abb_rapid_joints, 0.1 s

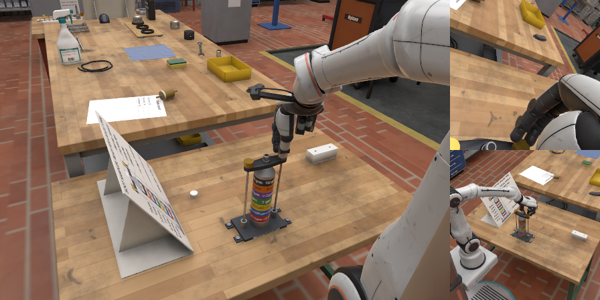R joints 13 -12 130 -21 31 12, 529 -109 255, 1 1 -100, 92 -40 0, 13, tips 22 48 176, 34 79 178, 9 87 178, -14 60 80, -31 59 72. Torso joints 505. Base. Camera -100 295 725, 78 -30 -55, -34 -94 3
MoveAbsJ [13.2,-12.3,129.6,-20.7,30.9,12.5], vmax, fine, tool0;
g_MoveTo 13.4;
Set_thumb [22.0,48.3,176.2];
Set_index [34.4,79.3,177.8];
Set_middle [9.0,86.8,178.0];
Set_ring [-14.5,60.2,79.9];
Set_little [-31.1,59.5,72.3];
Set_torso [505.0];
Set_base [0.0,0.0,0.0];

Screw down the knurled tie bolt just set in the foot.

MoveAbsJ [9.5,-11.6,128.9,-36.7,36.1,34.2], vmax, fine, tool0;
g_MoveTo 0.3;
Set_thumb [23.3,71.4,168.3];
Set_index [31.6,68.6,173.8];
Set_middle [8.4,73.7,172.2];
Set_ring [-14.8,60.6,79.8];
Set_little [-30.5,59.5,72.1];
